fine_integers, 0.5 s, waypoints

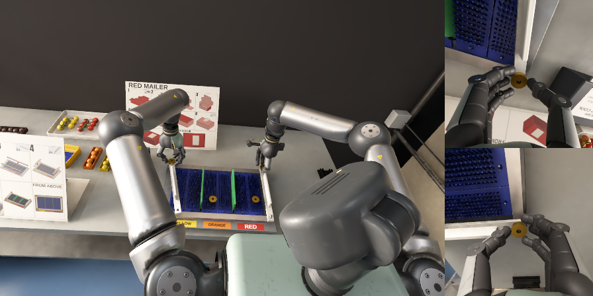R 627 -63 52, -2 0 -100, 100 -1 -2, 30, tips 0 -23 145, 23 12 144, 0 25 147, -23 11 144. L 633 329 52, -3 0 -100, -22 97 1, 29, tips 0 23 146, 23 -15 146, 0 -24 147, -23 -15 145. Base. Camera -83 214 806, 73 -9 -68, -2 -99 11
62667,-6338,5176,-22315,-21995,225,3032,0,-2273,14533,2303,1235,14400,0,2529,14720,-2303,1131,14418,63274,32860,5164,3521,-30934,-73,2943,0,2326,14562,2303,-1461,14575,0,-2388,14749,-2303,-1453,14543,0,0,0

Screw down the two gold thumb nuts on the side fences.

62709,-6392,5257,-8501,-30074,101,3458,0,-2596,14453,2303,2352,14620,0,2553,14678,-2303,2306,14617,63252,32856,5140,18290,-25248,-383,3218,0,2588,14496,2303,-2333,14677,0,-2492,14717,-2303,-2330,14645,-2,-5,-4
